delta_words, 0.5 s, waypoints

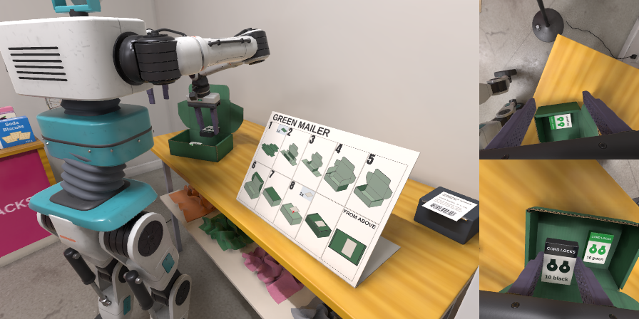R -141 375 1116, 8 98 19, -92 0 39, 56. L -374 259 1238, 0 100 0, 39 0 92, 90. Base. Camera 1264, -1 42 91, 100 3 0

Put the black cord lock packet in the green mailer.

R down 63 near 1 cw 3 close 11 L near 1 B500500500
